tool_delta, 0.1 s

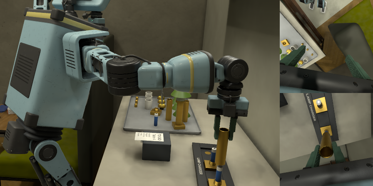R 271 358 799, 1 100 0, 99 -1 -11, 32. L -246 170 1667, 0 100 0, -64 0 77, 110. Base. Camera 1382, 1 28 96, 100 -4 0

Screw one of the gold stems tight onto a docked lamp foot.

R500500505500500500492 L500500500 B500500500
